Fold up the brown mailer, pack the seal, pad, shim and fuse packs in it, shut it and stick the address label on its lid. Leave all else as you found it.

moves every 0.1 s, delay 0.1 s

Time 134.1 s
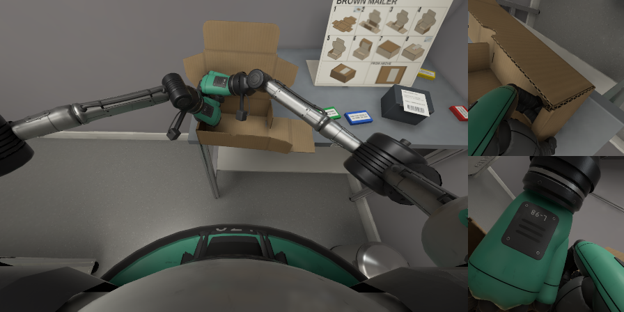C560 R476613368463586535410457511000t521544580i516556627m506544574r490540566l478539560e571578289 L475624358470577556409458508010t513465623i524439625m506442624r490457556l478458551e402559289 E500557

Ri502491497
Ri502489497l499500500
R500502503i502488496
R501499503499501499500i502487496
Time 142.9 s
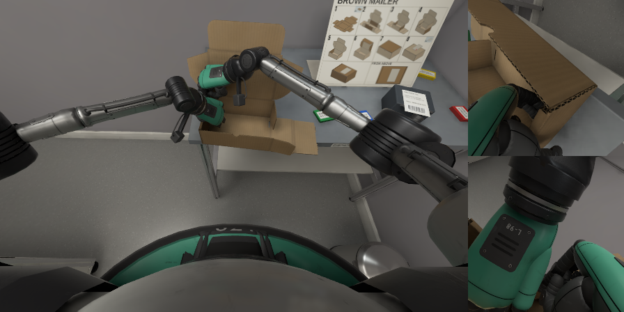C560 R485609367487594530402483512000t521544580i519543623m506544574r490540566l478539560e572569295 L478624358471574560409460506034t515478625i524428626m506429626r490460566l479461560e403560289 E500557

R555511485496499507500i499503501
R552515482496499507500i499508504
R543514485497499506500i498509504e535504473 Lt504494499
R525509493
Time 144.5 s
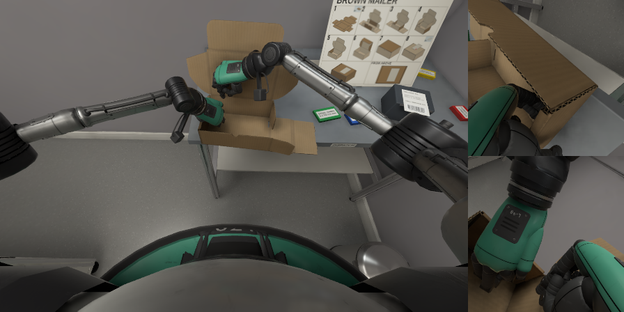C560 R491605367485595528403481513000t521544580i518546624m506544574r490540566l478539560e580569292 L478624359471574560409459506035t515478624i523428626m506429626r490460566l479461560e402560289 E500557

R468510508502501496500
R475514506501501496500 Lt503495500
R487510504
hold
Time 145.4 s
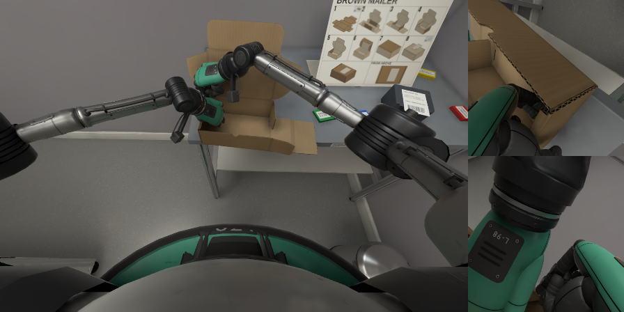C560 R480608369491595530402486514000t521544580i518546624m506544574r490540566l478539560e568568297 L478624358471574560409459506035t515478624i523428626m506429626r490460566l479461560e402560289 E500557

R501506503
R502509503
R502509503 Lt504495500
R501508503
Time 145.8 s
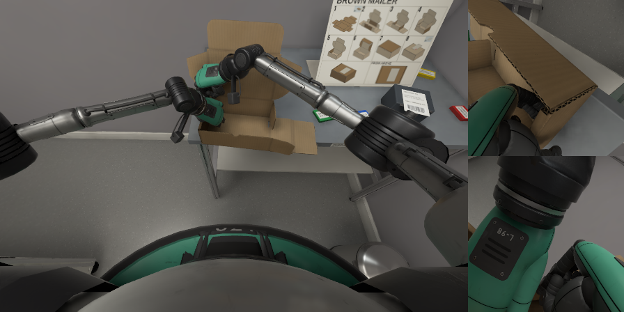C560 R480609369491595530402486514000t521544580i518546624m506544574r490540566l478539560e568568296 L478624359471574560409459506035t515478624i523428626m506429626r490460566l479461560e402560289 E500557

hold
Ri500502501
Lt505495500
Ri499503501
R500503504499500500500i499504501
hold
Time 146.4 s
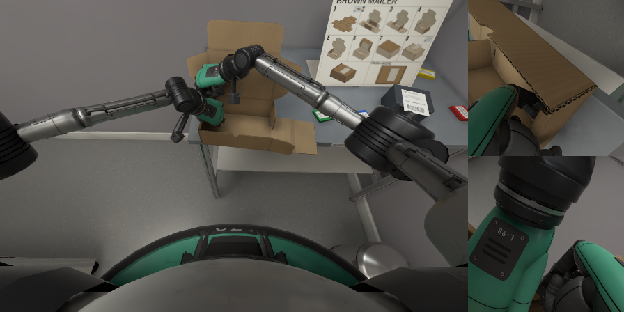C560 R480609369490595531402486514000t521544580i517546624m506544574r490540566l478539560e568568297 L478624359471574560409459506035t515478624i523428626m506429626r490460566l479461560e402560289 E500557

R501504504
R502504503
R503504503499500499500
Ri499504501
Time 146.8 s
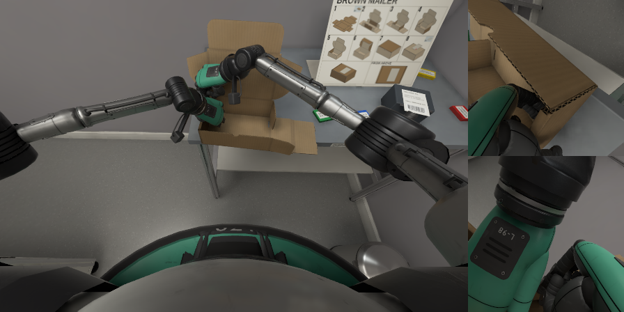C560 R480609369490595530402485514000t521544580i517547624m506544574r490540566l478539560e569568296 L478624359471574560409459506035t515478624i523428626m506429626r490460566l479461560e402560289 E500557

Ri500502501
Rl501500500 Lt503494500
hold
R501506503
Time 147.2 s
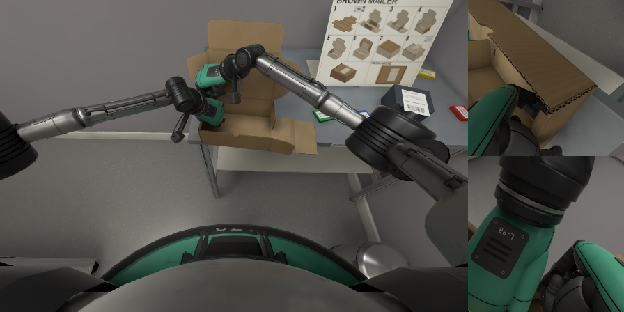C560 R480609369491595530402486514000t521544580i517549625m506544574r490540566l478539560e569568296 L478624359471574560409459506035t515478624i523428626m506429626r490460566l479461560e402560289 E500557

R501509503
R501513503l499500500
R501516503i499500500
R501519503
R502521504 L498519502
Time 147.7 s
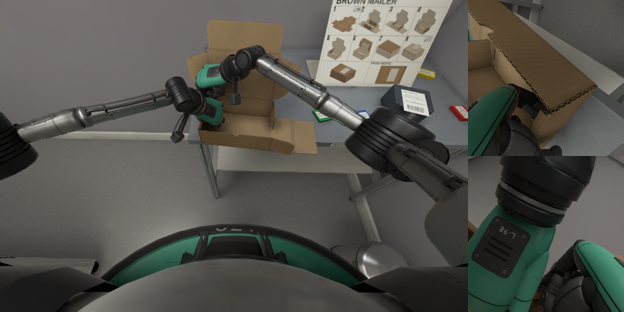C560 R480609369490595531402485514000t521544580i517548625m506544574r490540566l478539560e568569296 L478624359471574561409459506035t515478624i523428626m506429626r490460566l479461560e402560289 E500557

R502523503i500501500
R502525503
R503526503 Lt505494500
Ri500501500
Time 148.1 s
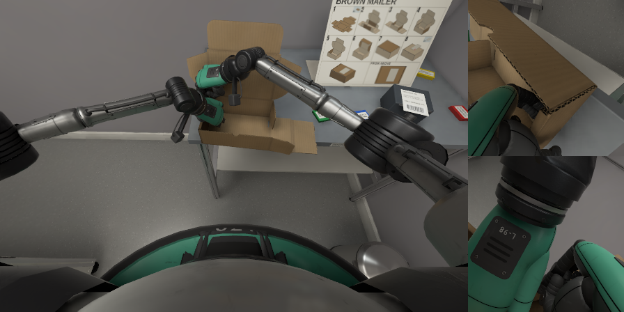C560 R479609370489594532402484514000t521544580i517547624m506544574r490540566l478539560e568569297 L478624359471574560409459506035t514478624i523428626m506429626r490460566l479461560e402560290 E500557

R504527503
L497520502
hold
Ri499502501
Ri500501501
R504523503 L497519503t502498500i501505500m500505500
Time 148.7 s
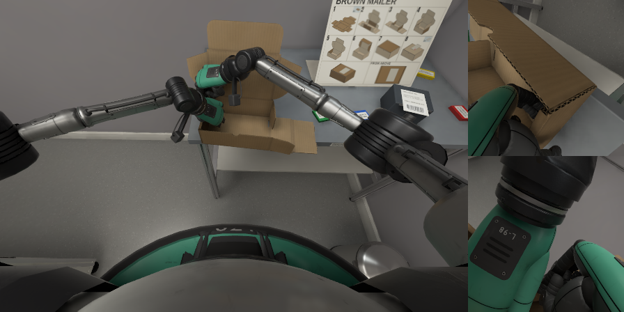C560 R479609370488594532402483514000t521544580i517547624m506544574r490540566l478539560e568569297 L478624359471574560409459506034t514478624i523428626m506429626r490460566l479461560e402560290 E500557

R503511503i500500501 L497518503t501499500
R506502502i500502500 L497517502t501499500i500506500m500506500
R514498497 L497516502t502499500i500506500m500506500
R523495492499502499500i500501500 Li500506500m500506500
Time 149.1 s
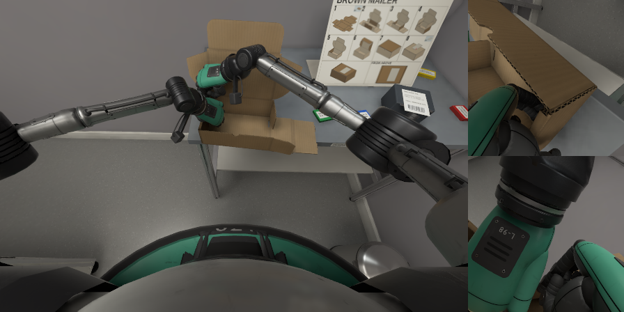C560 R481609368491595530402486514000t521544580i517548624m506544574r490540566l478539560e569569296 L478624358471574560409459506031t512481624i524434626m506435626r490460566l479461560e403560288 E500557

R526493489499504500500i499502501 L497516502t503498501i500506500m500506500
R526493490498508501500 Lt503498501i500501500m500506500
R524494491496513502500i500501500 Lm500506499
R524496490495517503500 Lt503496500m500503499
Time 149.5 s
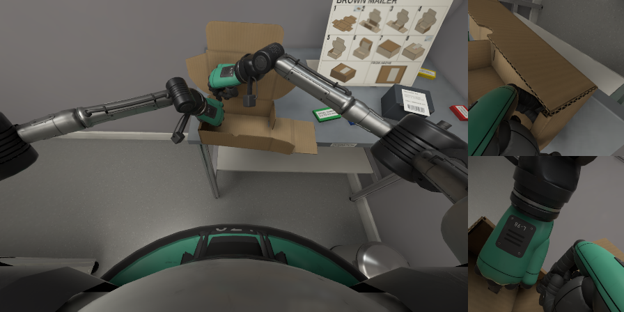C560 R492605363492595530404485523000t521544580i517548625m506544574r490540566l478539560e580569292 L478624358470574561409459506030t512484625i524438626m506442626r490460566l479461560e402560289 E500557

R524496489494518503500 Lt504488499i499506499m500503498l500500499
R525497489494519502500 Lm500504498r500500498l500500498
R524498489495519502500 Lt504489499i499506498r500500497l500500497
R524500488495518502500
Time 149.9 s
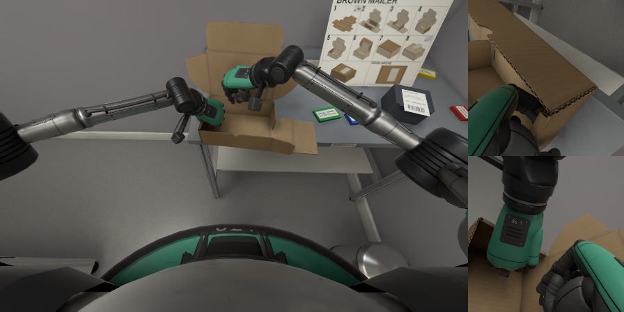C560 R502603357496597524414484548000t521544580i517548624m506544574r490540566l478539560e590571285 L478624358471574561409459506023t512480624i524440626m507443625r490460565l479461559e402560288 E500557

R524500488494518502500e520500484 Lr500499498l500499498
R524500488494518502500e518499484
R524500488495519503500e517500484
R524501487495519503500
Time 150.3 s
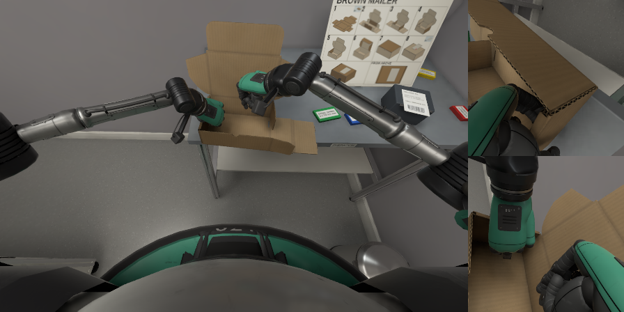C560 R513602351498598519430485570000t521544580i517548624m506544574r490540566l478539560e598571278 L478624358471574561409459506021t512478623i524441625m507443625r490459562l478460556e402560288 E500557

R524502487494518502500
R524501488494518502500
R524502488495518502500
R523502487495518502500
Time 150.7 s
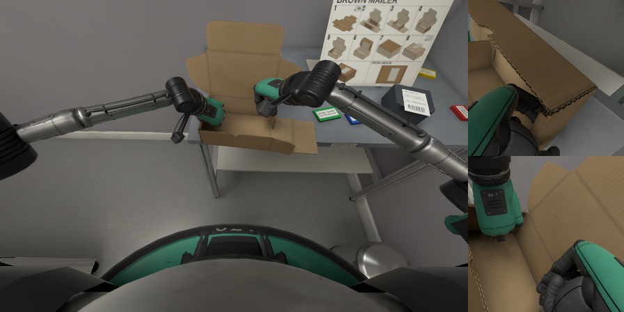C560 R523602344498599513452488587000t521544580i517548624m506544574r490540566l478539560e605571271 L478624358471574561409459506021t512478623i524441625m507443625r490459562l478460556e402560288 E500557

R523503487494518502500
R524504487494519502500
R524505487495519502500
R523506487495518502500
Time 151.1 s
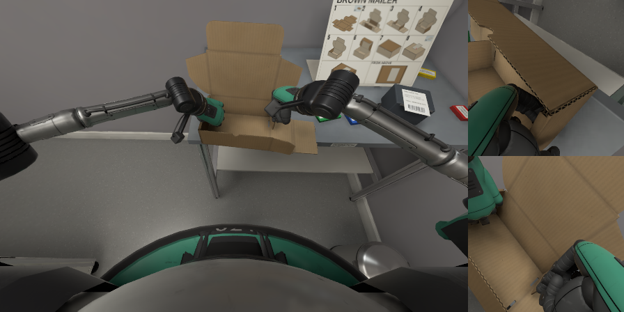C560 R533603337497600507478492597000t521544580i517548624m506544574r490540566l478539560e610570264 L478624358471574561409459506021t512478623i524441625m507443625r490459562l478460556e402560288 E500557

R523507487494518502500
R523507487494518502500
R523507487495518502500
R520506489496516502500
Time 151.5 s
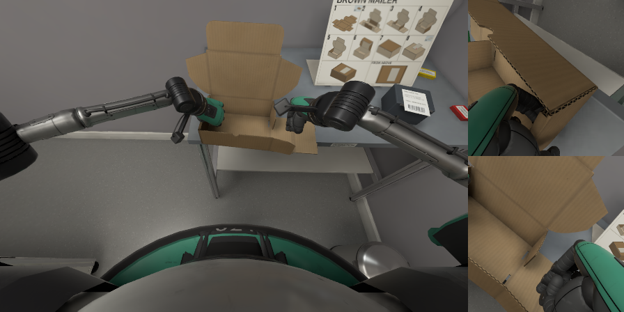C560 R543605330494600502504498600000t521544580i517548624m506544574r490540566l478539560e614568257 L478624358471574561409459506021t512478623i524441625m507443625r490459562l478460556e402560288 E500557

R511504495497509501500
hold
hold
hold
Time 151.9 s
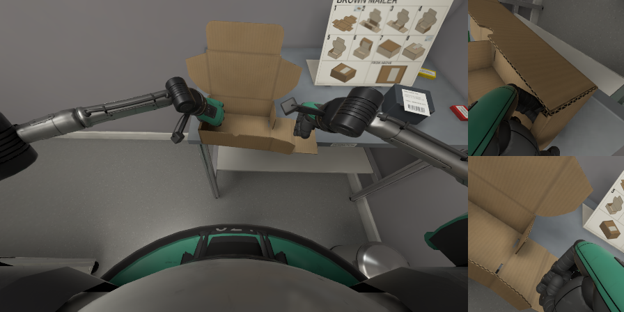C560 R547606327492600500515501599000t521544580i517548624m506544574r490540566l478539560e617566254 L478624358471574561409459506021t512478623i524441625m507443625r490459562l478460556e402560288 E500557

hold
Rt500500501i500502501
Rt499500513i499514504m500500508
Rt497486535i500534504m499508528
Rt495459541i502542501m499534545l501500500
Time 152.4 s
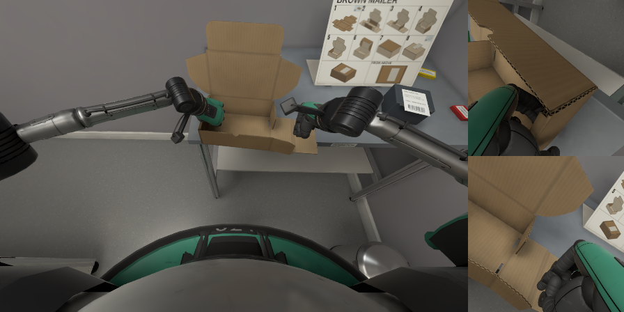C560 R547606327493600500515501599000t521544589i517557627m506543580r490540566l478539560e617566254 L478624358471574561409459506021t512478623i524441625m507443625r490459562l478460556e402560288 E500557

Rt495447527i506541496m500556539
Rt497462508i506528495m502551519
Rt499482498i505517496m502527503
Rt500493498m501511499
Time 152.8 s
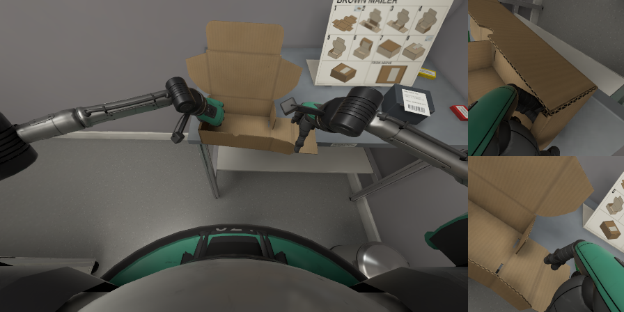C560 R547606327493600500515501599093t515492624i522599626m506600626r490540566l478539560e617566254 L478624358471574561409459506021t512478623i524441625m507443625r490459562l478460556e402560288 E500557

hold
Rm500503500
hold
L496515502
L496514502
L496513502
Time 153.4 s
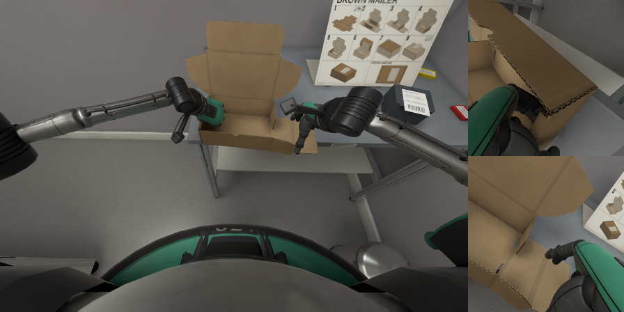C560 R547606327493600500515501599096t515487623i524606624m506606625r490540566l478539560e617566254 L478624358471574561409459506021t512478623i524441625m507443625r490459562l478460556e402560288 E500557

R500501502
hold
hold
hold
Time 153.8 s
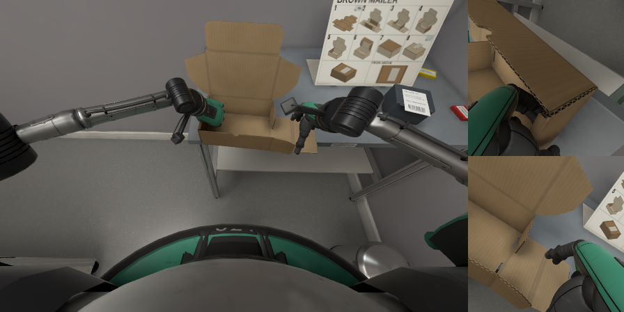C560 R547606327493600500515501599096t515487623i524606624m506606625r490540566l478539560e617566254 L478624358471574561409459506019t513477623i523442625m507444625r490459562l478460556e402560288 E500557

R497507506t500502501i500498501m500498501 L497510502
R496514509500500501500t500507501i500493501m500492500 L497508502t503494500i500504500m499503499
R496518508500499502500t500512501i500489501m500488500e498503500 L497506502
R498519505501499502500t500514501i500487500m500489500 L498504502
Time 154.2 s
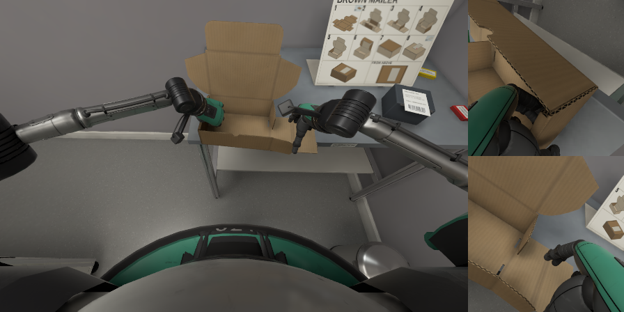C560 R546608328492600500515501599096t515489623i524602625m506603625r490540566l478539560e616567254 L478624358471574561409459506018t513476623i524441625m506444625r490459562l478460556e402560288 E500557

R499519503i500489500m500488500 Lt502496500i499505498
R500518501501499501500i500490500m500489500 L498505502
R500511500t499503498i500495500m500495500
R500505501500500501500t499498500i500499500
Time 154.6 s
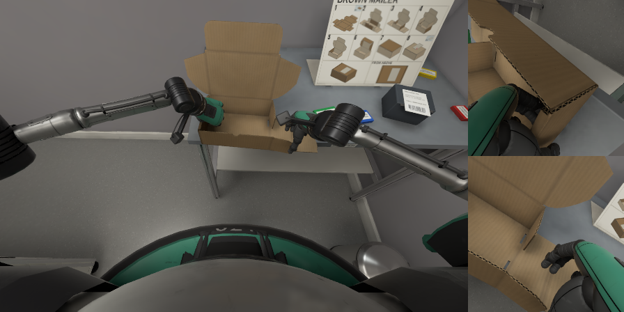C560 R545616329490599501513500599067t515504625i524586626m506586625r490540566l478539560e616568252 L478623358471574561409459505017t514474623i524441626m506444625r490459562l478460556e402560287 E500557

Rt500508500i499495500m500495499r500500499l501500499
Rt500502500i500499500m500498500r500500501l501500500
Rt500503500r500500501
Rt500504500i500499500m500498500r500500501
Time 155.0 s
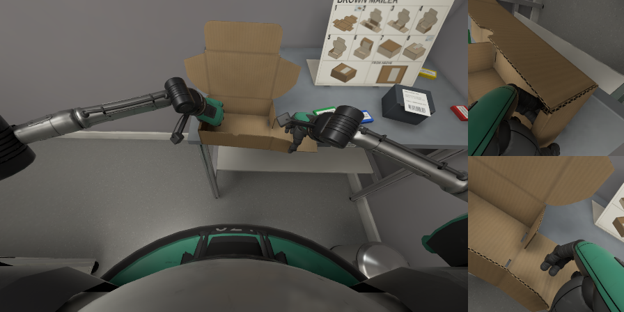C560 R545617329489599501513501599060t515508625i524583626m506583625r490540566l479539559e616568252 L478623358471573561409459505016t514474623i524441626m506445625r490459562l478460556e402560287 E500557

R500500500t501514499i499493500m500493499r500500497l500501498
R500499499t500500499i500499500m500499500r500500499l500501500
Rt500496500i500503500m500503501r500500501l500500501
hold
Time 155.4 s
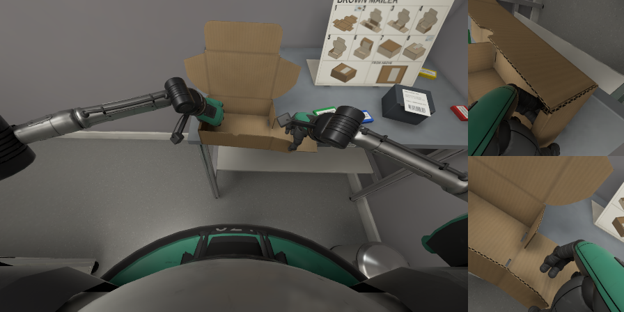C560 R546617329489599501513501599052t515514624i523580626m506580625r490540565l479539559e616568252 L478623358471573561409459505016t514474623i524441626m506445625r490459562l478460556e402560287 E500557

Rr500500501
hold
L499507501
L499509502
L498511502
L498511501
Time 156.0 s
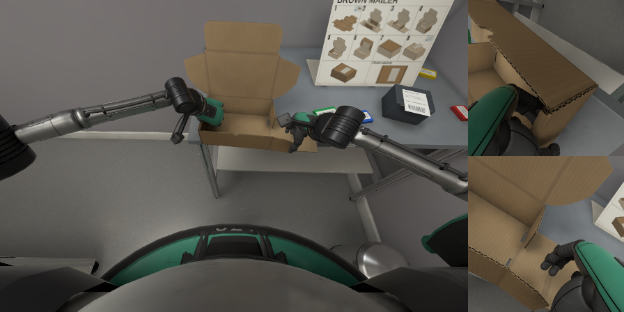C560 R546617329489599501513500599059t515509625i523583626m506583626r490540566l479539560e616568252 L478624358471573561409459505017t514475623i524442625m506445625r490459562l478460556e402560288 E500557

L498512502
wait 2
L498511501
L498512500
L498512499
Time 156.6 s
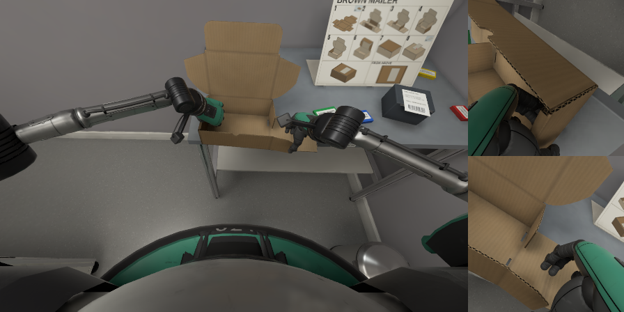C560 R546617329489599501513500599059t515509625i523583626m506583626r490540566l479539560e616568252 L478624358471574561409459506017t513475623i524442625m506445625r490459562l478460556e402560288 E500557

hold
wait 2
R500500510500499500500
R500500519500498500500
R500500523
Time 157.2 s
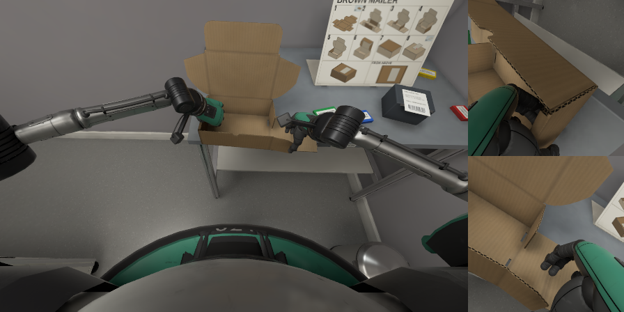C560 R546617330489599501513500599059t515509625i523583626m506583626r490540566l479539560e616568252 L478624358471574561409459506017t513475623i524442625m506445625r490459562l478460556e402560288 E500557

R499501522t500499500i500501500m500502500
R497500524
R493501525t500498500i500503500m500503500
R489501524
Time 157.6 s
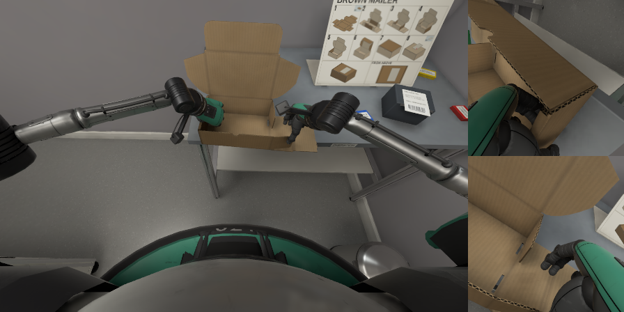C560 R545617339489599501511501599062t514508624i523584626m506585626r490540566l479539560e612571257 L478624358471574561409459506017t513475623i524442625m506445625r490459562l478460556e402560288 E500557

R484500521t501498500i500504500m500503500 L498512500
R477500514t502497500i500504500m500504500
R470501508t503497500
R468501505t504495500i500504500m500505500
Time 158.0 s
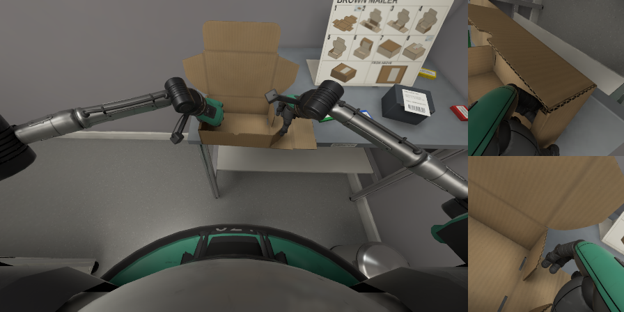C560 R539617346489599500511501599070t513504624i523589626m506588626r490540566l479539560e605576264 L478624358471574561409459506016t512475623i524443625m506446624r490459562l478460556e402560288 E500557

R469500504i500504500
R473501503t505492500i501507500m500505500e482506513
R478501503t505494500
R485501502t504491499i501508499m500505499
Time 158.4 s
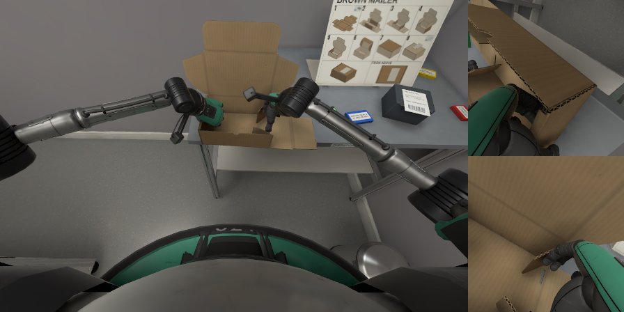C560 R527617348489599501511500599080t514500624i523594626m506594626r490540566l479539560e596580270 L478624358471574561409459506016t512475623i524443625m506446624r490459562l478460556e402560288 E500557

R491501502t503494499m500503499
R498501501m500502500
R504501501t499502500i500498500m500497500
R516501500t498507500i500494500m500495500
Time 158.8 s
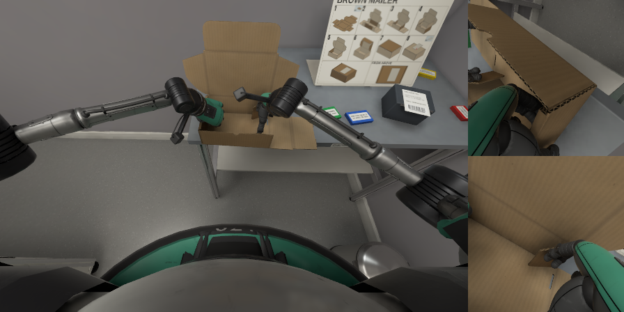C560 R523617348489599501511500599091t518493624i524601625m506598625r490540566l479539560e594581272 L478624358471574561409459506016t512475623i524443625m506446624r490459562l478460556e402560288 E500557

R528501499t497507500i500492500m500495500
R538501497t498506500m500495500
R541500496t499507500i500493500m500493500
R533501495t500512500i500489500m500488500
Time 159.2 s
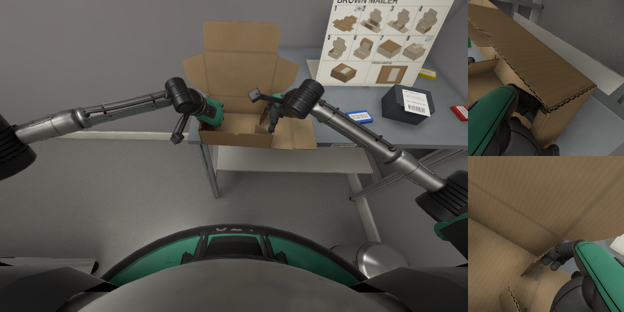C560 R534617347489599501511500599076t515501624i524593625m506592625r490540566l479539560e601578267 L478624358471574561409459506016t512475623i524443625m506446624r490459562l478460556e402560288 E500557

R522501493500499500500t500513500i500487500m500488500
R516502492503495501500t500511499i499494500m500495499r500500499l500500499e520485483
R516502492507491502500t500499500i500499500m500499500e524480478
R516502491509487502500t500499500i500499500m500500501
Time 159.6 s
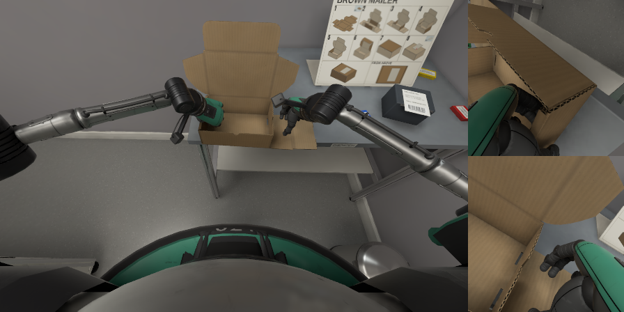C560 R545617344489599503509498600050t515515624i524580625m506579625r490540566l479539560e610573259 L478624358471574561409459506016t512475623i524443625m506446624r490459562l478460556e402560288 E500557

R516501490510485503500t500510499i500493499m500493499r500500499l501500499
R515502490510485503500t500502500i500498500m500498500r500500501l501500500
R515502491511485504500t500507499i500496500m500496499r500501500
R516502491511485504500t500496501i500502501m500502501r500500501l500500501
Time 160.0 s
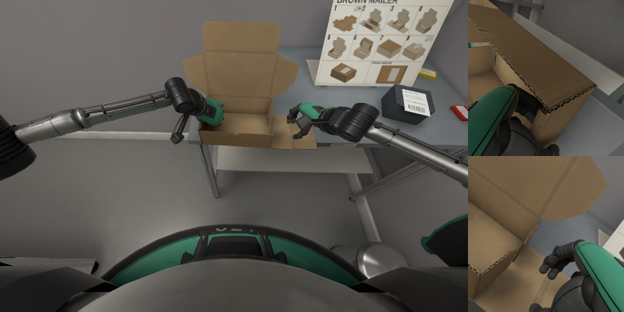C560 R551617340483598514489484598041t515520624i524576625m506576625r490540565l479539559e620562248 L478624358471574561409459506016t512475623i524443625m506446624r490459562l478460556e402560288 E500557

R516502491510484504500
R516502491510484503500
R516502491511485504500
R516503491511485504500
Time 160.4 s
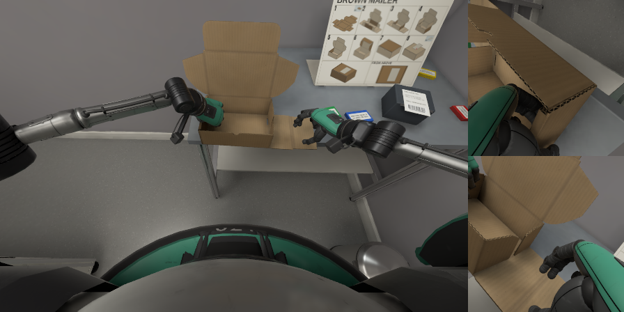C560 R557618336475594524469469590046t515517625i524578626m506578625r490540566l479539560e626549241 L478624358471574561409459506016t512475623i524443625m506446624r490459562l478460556e402560288 E500557

R516503490510484504500
R516503491510484503500
R516503491511485503500
R516503492511485504500e500502495
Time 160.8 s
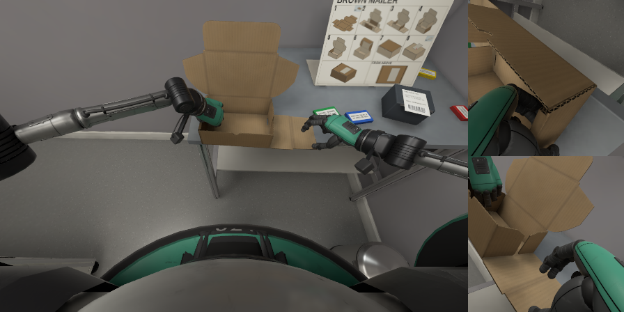C560 R564618331464588531452454575047t515516625i524578626m506578626r490540566l479539560e627543237 L478624358471574561409459506016t512475623i524443625m506446624r490459562l478460556e402560288 E500557

R516504492510485504500e499508495
R515508492510485504500
R513511493510485503500
R508515496507489502500
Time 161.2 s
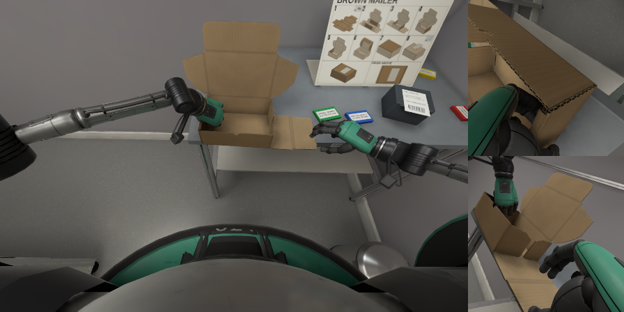C560 R570619328453580536441441555047t515516625i524578626m506578626r490540566l479539560e627547235 L478624358471574561409459506016t512475623i524443625m506446624r490459562l478460556e402560288 E500557

R504518499503494501500
R501519500501498501500
R500517501
R499511501
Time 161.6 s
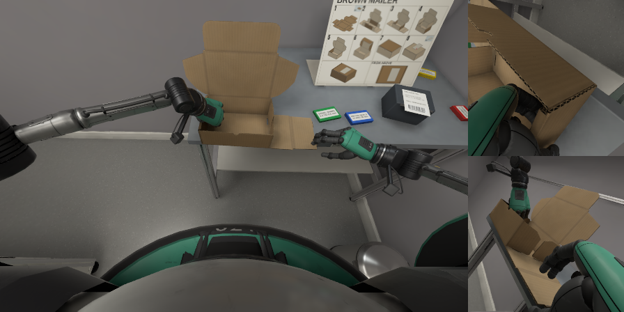C560 R572626326447577536437436544047t515516625i524578626m506578626r490540566l479539560e624556235 L478624358471574561409459506016t512475623i524443625m506446624r490459562l478460556e402560288 E500557

hold
hold
hold
R493500509500499500500
R487500516
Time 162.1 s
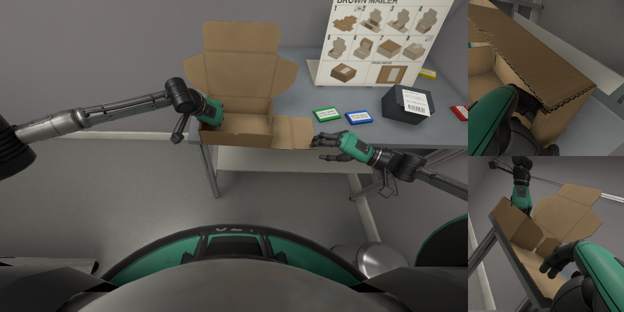C560 R572629326447577536437436544047t515516625i524578626m506578626r490540566l479539560e623559235 L478624358471574561409459506016t512475623i524443625m506446624r490459562l478460556e402560288 E500557

R483501519500498500500
R485499517499498499500
R490491512498499498500
R495481506498499497500
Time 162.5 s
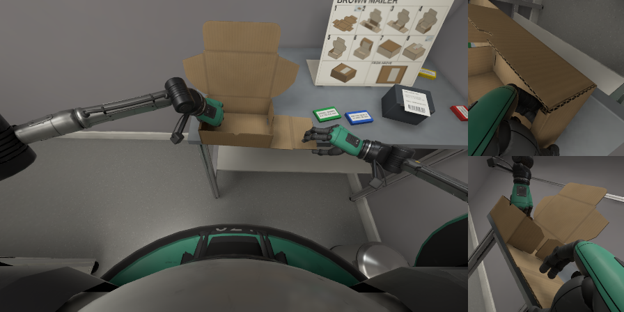C560 R566629332446577535436436542047t515516625i524578626m506578626r490540566l479539560e621564239 L478624358471574561409459506016t512475623i524443625m506446624r490459562l478460556e402560288 E500557

R496475503498497496500
R494471503498494495500
R490468504497491495500
R485465504497489496500
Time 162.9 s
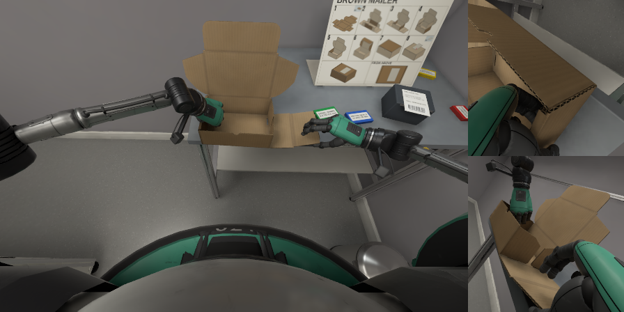C560 R564619333449580530431441541048t516515625i524578626m506578626r490540566l479539560e624556241 L478624358471574561409459506016t512475623i524443625m506446624r490459562l478460556e402560288 E500557

R479465506498488497500
R473466507499488497500t499501500
R468469509499488498500t499501499
R465473509499488498500t499502499
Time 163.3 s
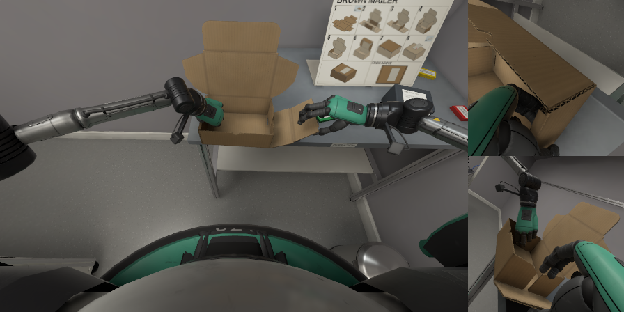C560 R556605335449584520422445531049t515514625i524578626m506578626r490540566l479539560e624553246 L478624358471574561409459506016t512475623i524443625m506446624r490459562l478460556e402560288 E500557

R462479510499488499500
R461484511500490500500t499503500
R461489511500491500500
R462493511500492500500t500503500
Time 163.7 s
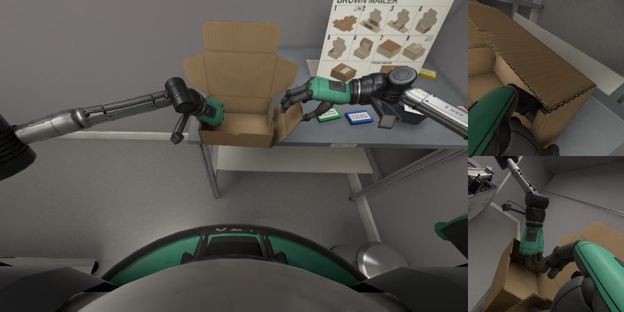C560 R541596338448585511417447518048t515515624i524578626m506578626r490540566l479539560e619558257 L478624358471574561409459506016t512475623i524443625m506446624r490459562l478460556e402560288 E500557

R464498510500493500500
R466502509500494500500
R469508508500496500500
R472513508t500501500
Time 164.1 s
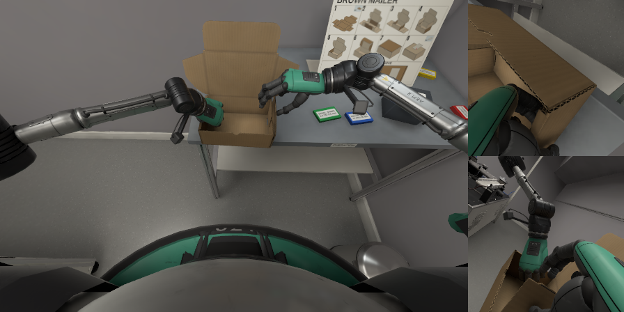C560 R526594341447585505416447509046t515517624i524578626m506578626r490540566l479539560e611564268 L478624358471574561409459506016t512475623i524443625m506446624r490459562l478460556e402560288 E500557

R478519506
R484520504t499499500i500503500m500503500
R496501499t499494500i500506500m500507500
R508478495t498493500i500506500
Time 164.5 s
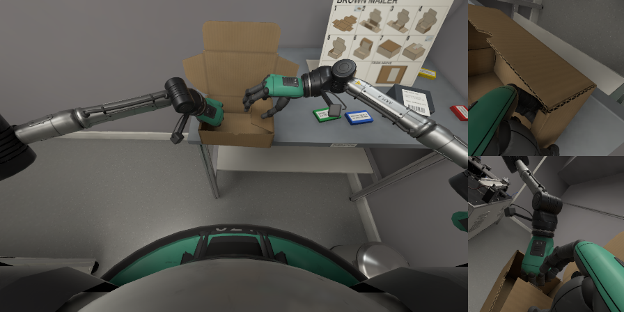C560 R517600343447585504415447507048t516516624i524578626m506578626r490540566l479539560e606568272 L478624358471574561409459506016t512475623i524443625m506446624r490459562l478460556e402560288 E500557

R521468495t500493501
R530472498t500495500
R537479502
R540484504t501500500
